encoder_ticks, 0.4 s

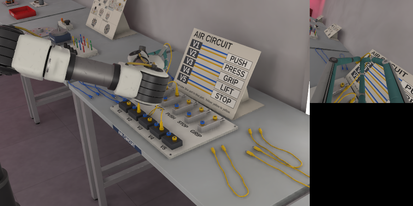R joints 51 54 -69 95 144 28 18, 801 -269 244, 98 20 -4, 20 -98 -4, 3, tips 0 -9 197, 3 6 197, -4 6 197. Torso joints 520. Base. Camera -690 -1006 902, 77 41 -48, 43 -90 -7
2632,2663,1259,3125,3682,2363,2257,3,0,-9,197,3,6,197,-4,6,197,520,0,0,2048

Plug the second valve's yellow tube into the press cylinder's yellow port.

2647,2477,1236,3004,3764,2650,2099,33,0,16,186,-23,-13,181,24,-13,180,520,0,0,2048
